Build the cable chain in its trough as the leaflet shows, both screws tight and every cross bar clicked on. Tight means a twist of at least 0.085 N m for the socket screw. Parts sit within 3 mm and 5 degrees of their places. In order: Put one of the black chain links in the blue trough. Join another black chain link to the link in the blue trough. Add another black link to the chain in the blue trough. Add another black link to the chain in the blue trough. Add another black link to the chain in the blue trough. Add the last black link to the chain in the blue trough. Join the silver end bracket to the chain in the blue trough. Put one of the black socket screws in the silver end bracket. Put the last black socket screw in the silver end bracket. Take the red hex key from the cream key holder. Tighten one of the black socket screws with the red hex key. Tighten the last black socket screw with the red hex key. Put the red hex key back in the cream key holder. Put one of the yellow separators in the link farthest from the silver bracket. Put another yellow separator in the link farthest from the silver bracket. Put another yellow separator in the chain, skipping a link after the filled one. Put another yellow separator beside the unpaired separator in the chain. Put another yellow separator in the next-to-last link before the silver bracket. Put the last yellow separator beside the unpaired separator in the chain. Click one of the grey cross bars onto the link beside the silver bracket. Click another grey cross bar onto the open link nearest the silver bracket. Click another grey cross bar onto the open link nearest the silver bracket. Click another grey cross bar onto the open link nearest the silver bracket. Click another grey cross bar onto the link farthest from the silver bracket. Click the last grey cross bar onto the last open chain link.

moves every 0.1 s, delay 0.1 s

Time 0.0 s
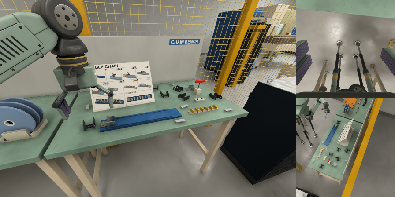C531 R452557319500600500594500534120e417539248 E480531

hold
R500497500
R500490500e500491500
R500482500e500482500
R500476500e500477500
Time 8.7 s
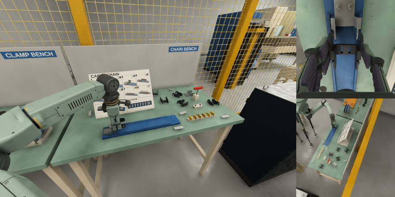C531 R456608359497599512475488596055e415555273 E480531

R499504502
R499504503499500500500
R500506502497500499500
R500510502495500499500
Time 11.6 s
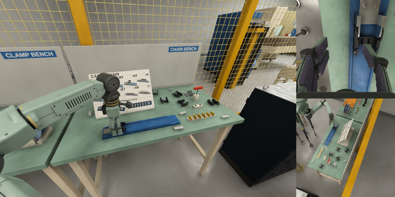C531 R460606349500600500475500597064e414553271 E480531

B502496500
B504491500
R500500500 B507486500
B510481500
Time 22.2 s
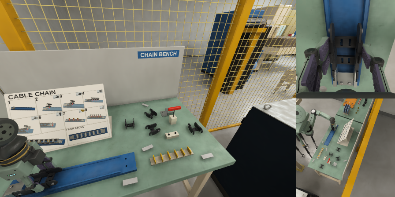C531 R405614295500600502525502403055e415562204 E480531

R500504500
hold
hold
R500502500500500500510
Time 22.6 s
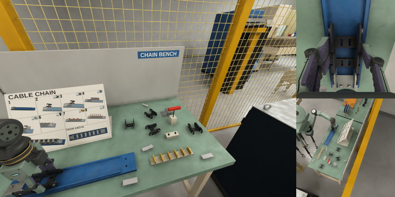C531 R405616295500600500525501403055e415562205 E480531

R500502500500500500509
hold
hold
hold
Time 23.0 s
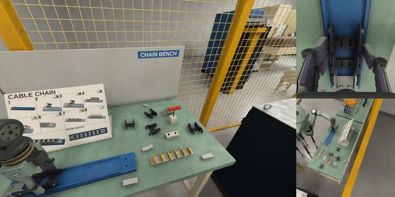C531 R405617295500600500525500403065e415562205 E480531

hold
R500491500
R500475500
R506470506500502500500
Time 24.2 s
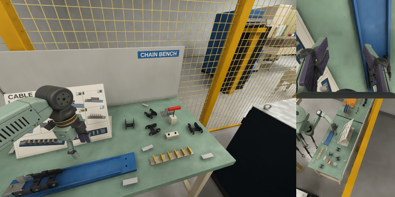C531 R431605322499600500498500400064e410553235 E480531

R545496546501513499500
R543498545500513500500
R544500546501514500500
R543503546501514500500
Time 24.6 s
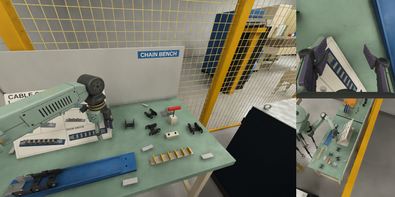C531 R450604342500600499478499402067e413550260 E480531

R543505547501513500500
R543506546501513500503e524509556
R543507546501513500500
R543508546501513499500
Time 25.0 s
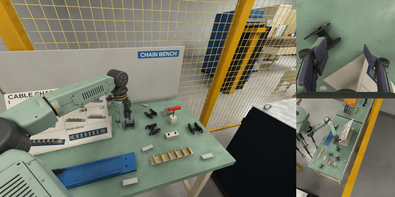C531 R469605362499600500459499409068e422552285 E480531

R541507545501513500500
R542506545501513500500
R542506545501513500500
R538506541501512500500
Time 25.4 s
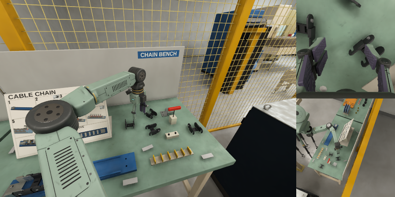C531 R488608381500600499442499419070e438556307 E480531

R532506535501510500500
R523507525501507500500
R512509515502504500500
R503508507502502500500
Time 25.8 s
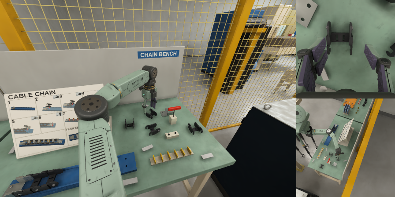C531 R502611396500600499430499429070e456560320 E480531

hold
hold
R500500500
hold
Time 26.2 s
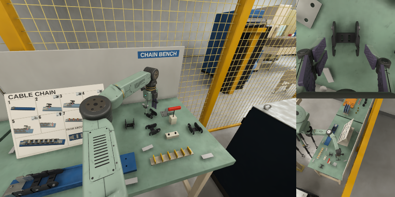C531 R503613398500600500429500430070e456561321 E480531

R500501501
R499503501
R499507501
R499511500
R500512500
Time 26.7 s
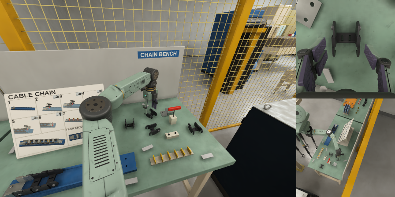C531 R503615398500600500429500430070e456562321 E480531

R500511500
R500508500
R500505500
R500503500500500500475
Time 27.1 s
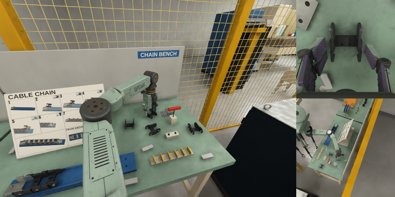C531 R503619398500600500429500430070e456563321 E480531

hold
hold
R500500500
hold
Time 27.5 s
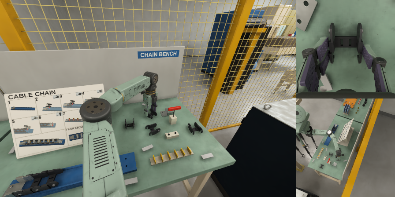C531 R503620398500600500429500430056e455564321 E480531

hold
hold
hold
R500494500
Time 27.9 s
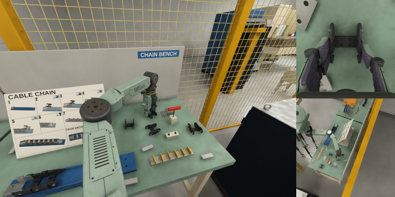C531 R503620398500600500429500430055e455564321 E480531

R500484500
R495479493500498500500
R485480482500495500500
R474483470501491499500
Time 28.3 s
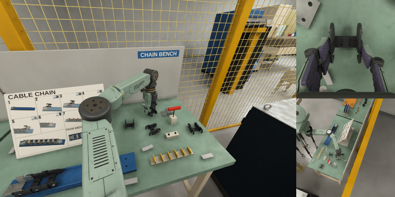C531 R501613396500600501430500428055e452559318 E480531

R465483461501488499500
R461484455500487499500
R461486453500487498500
R461487453500486498500e460491452
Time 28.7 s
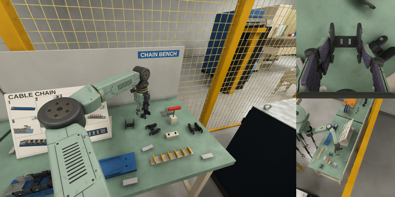C531 R489607381500600503442503419055e437554306 E480531

R460486452500485499500e464494450
R459487452500486499500e465507452
R458489452500486499500e468510450
R458492452500485499500e473505444
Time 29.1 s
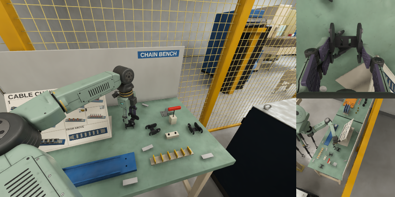C531 R469600358502600506462506408055e417554278 E480531

R459494453500486499500
R459497453500486500500
R458500452500485500500
R459503452501486500500
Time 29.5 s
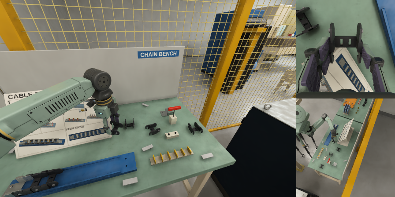C531 R454598340501600508480508402055e411554258 E480531

R458505451501486499500
R459506452501486499500e503507434
R460506452501486500500e508507436
R462506455501486501500e510511443
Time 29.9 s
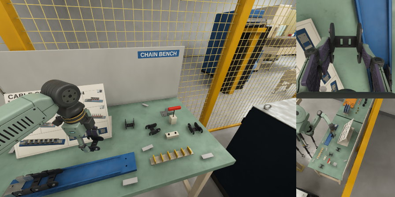C531 R436600319500599510501510401055e409557229 E480531

R465506459501487500500
R470506465500490500500
R476506473500492500500
R484508483500495501500
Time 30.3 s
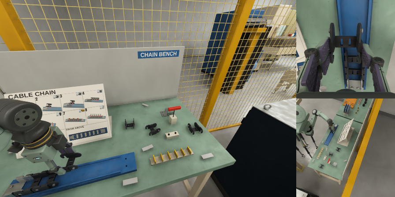C531 R422603302498599512520512403055e414563207 E480531

R492510492500497501500
R498508497
hold
hold
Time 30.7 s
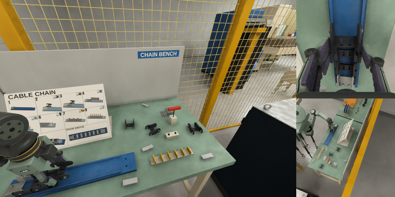C531 R417606297497599512525512404055e416566201 E480531

R500500501
hold
R500501500
R500504500
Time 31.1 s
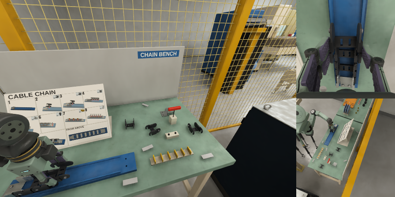C531 R417607297497599512525512404055e416566201 E480531

R500505500
R500505501
R499504502
R499504503
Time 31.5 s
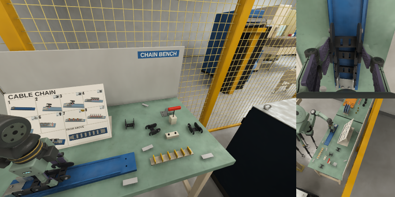C531 R417609297497599512525512404055e416566201 E480531

R499505502498500500500
R500508501496500499500
R500510501494500498500
R500513501492500498500
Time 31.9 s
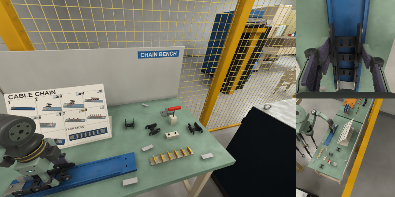C531 R417612298498600508525508403055e415566204 E480531

R500512501493500499500
R500510501
R500506500
hold
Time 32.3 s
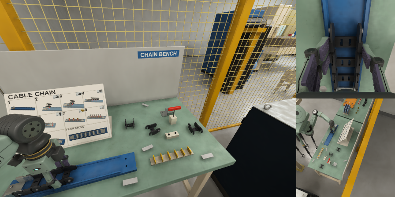C531 R417616298499600500525500403055e412565209 E480531

hold
R500502500500500500510
R500502500500500500509
hold
hold
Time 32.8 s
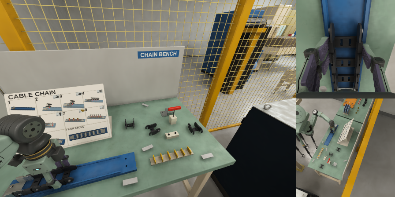C531 R417617298499600500525500403059e412566209 E480531

hold
hold
R500491500
R500475500
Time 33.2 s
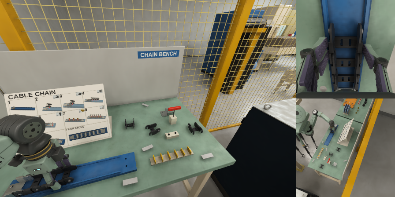C531 R417616298499600500525500403064e412566209 E480531

R509470503500503500500
R526479510500508499500
R542490517500513500500e494492525
R554494523500516500500e491493535
